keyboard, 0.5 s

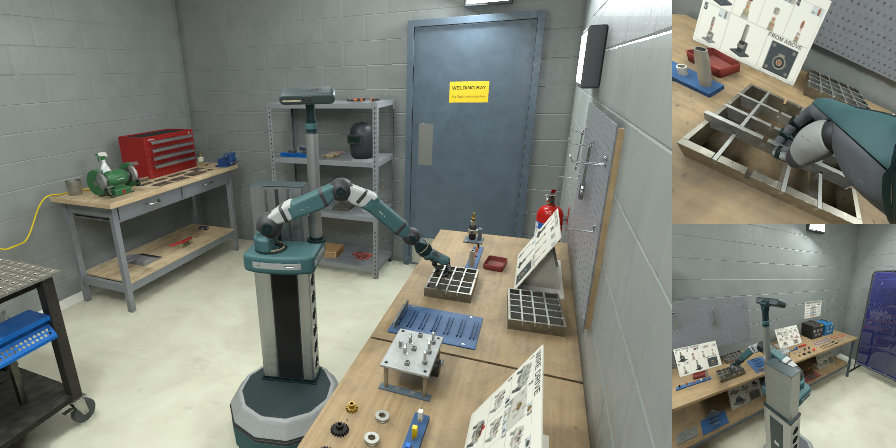R 441 845 1795, 17 93 31, 89 -2 -45, 1, tips 14 39 123, 20 55 124, 4 56 125. Base. Camera 900, -1 32 95, 100 3 0

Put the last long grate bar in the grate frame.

> f4 x1
